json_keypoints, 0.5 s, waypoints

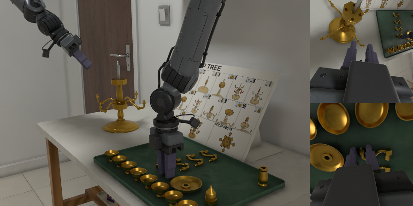R 189 -259 20, 0 0 -100, 25 97 0, 22. L 313 238 266, 37 -57 -73, -57 -76 30, 24. Base. Camera -497 -855 450, 71 66 -25, 67 -74 -2
{"right": {"points": [189.4, -258.9, 140.0, 183.8, -279.3, 20.0, 194.3, -238.5, 20.0]}, "left": {"points": [268.6, 306.8, 353.9, 300.3, 221.7, 272.5, 325.5, 255.2, 259.1]}, "base": [0.0, 0.0, 0.000]}

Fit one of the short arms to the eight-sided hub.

{"right": {"points": [189.6, -259.1, 140.0, 184.0, -279.5, 20.1, 194.5, -238.7, 20.0]}, "left": {"points": [280.8, 154.6, 362.5, 302.9, 82.0, 266.9, 306.6, 121.6, 247.9]}, "base": [0.0, -0.1, 0.000]}
